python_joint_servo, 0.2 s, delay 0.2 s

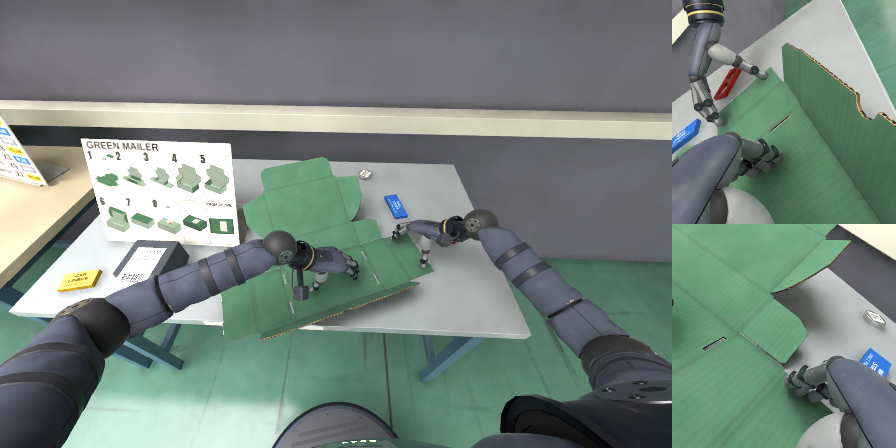R joints 14 46 -17 92 71 -56 -15, 523 -298 16, -5 25 -97, 90 43 6, 96, tips 14 -14 122, 21 106 124, 4 106 125, -13 107 121, -28 103 103. L joints 54 21 -80 91 68 -47 -19, 458 -68 13, 2 -6 -100, -14 99 -6, 96, tips 14 18 119, 21 -106 124, 3 -107 125, -13 -107 122, -28 -105 102. Torso joints 693. Base. Head -10 48. Camera 121 -12 623, 66 -12 -74, -17 -98 0
right.servo_j([0.237, 0.808, -0.293, 1.604, 1.245, -0.983, -0.256])
right.gripper.move(0.096)
right.move_thumb(0.014, -0.014, 0.122)
right.move_index(0.021, 0.106, 0.124)
right.move_middle(0.004, 0.106, 0.125)
right.move_ring(-0.013, 0.107, 0.121)
right.move_little(-0.028, 0.103, 0.103)
left.servo_j([0.939, 0.375, -1.401, 1.592, 1.186, -0.822, -0.327])
left.gripper.move(0.096)
left.move_thumb(0.014, 0.018, 0.119)
left.move_index(0.021, -0.106, 0.124)
left.move_middle(0.003, -0.107, 0.125)
left.move_ring(-0.013, -0.107, 0.122)
left.move_little(-0.028, -0.105, 0.102)
torso.move(0.693)
base.move(0.000, 0.000, 0.000)
head.move(-0.174, 0.839)

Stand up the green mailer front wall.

right.servo_j([0.244, 0.790, -0.309, 1.560, 1.256, -0.986, -0.285])
right.gripper.move(0.091)
right.move_thumb(0.016, -0.008, 0.124)
right.move_middle(0.004, 0.111, 0.125)
right.move_little(-0.028, 0.104, 0.103)
left.servo_j([1.007, 0.377, -1.371, 1.648, 1.225, -0.933, -0.265])
left.move_thumb(0.015, 0.015, 0.121)
left.move_middle(0.006, -0.104, 0.127)
torso.move(0.692)
head.move(-0.173, 0.838)
